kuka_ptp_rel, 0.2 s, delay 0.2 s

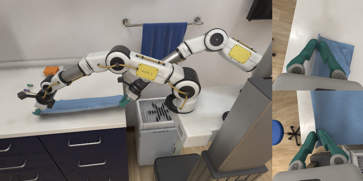R joints -53 59 33 76 -4 14 154, 167 434 962, -16 66 -73, 99 9 -14, 2. L joints 75 64 -9 55 3 26 11, 160 834 960, 1 58 -81, 100 0 1, 2. Torso joints 699. Camera -406 436 1523, 76 -10 -64, -12 -99 1

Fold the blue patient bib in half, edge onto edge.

R: PTP_REL {A1 1.65, A2 -4.55, A3 2.95, A4 3.86, A5 1.80, A6 -1.77, A7 -0.11}
R: GRIP(5.1)
L: PTP_REL {A1 2.57, A2 -4.39, A3 1.38, A4 1.05, A5 0.68, A6 3.24, A7 -3.00}
L: GRIP(5.5)
